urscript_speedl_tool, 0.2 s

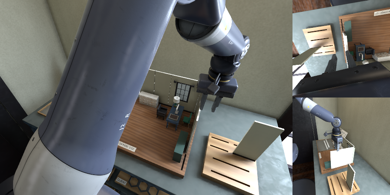R 226 386 403, 0 100 1, -96 0 27, 30. Base. Camera 660, 1 65 76, 100 -1 0

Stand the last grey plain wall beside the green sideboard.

speedl(in_tool([-0.001, -0.104, -0.005, 0.01, -0.01, -0.75]), a=5)
rq_move(185)
set_base([0.000, 0.000, 0.00])
